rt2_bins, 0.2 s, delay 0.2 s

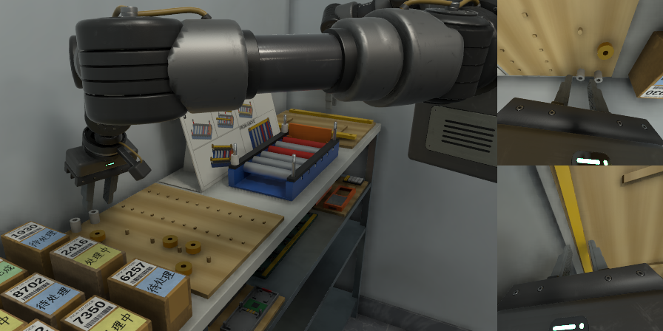R 677 -382 879, 2 -7 -100, -27 96 -7, 32. L 546 529 885, 39 2 -92, -2 100 2, 30. Camera -162 825 1247, 66 -64 -38, -70 -72 0

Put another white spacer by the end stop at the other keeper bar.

0 128 128 128 128 128 128 181 129 128 125 129 127 128 186
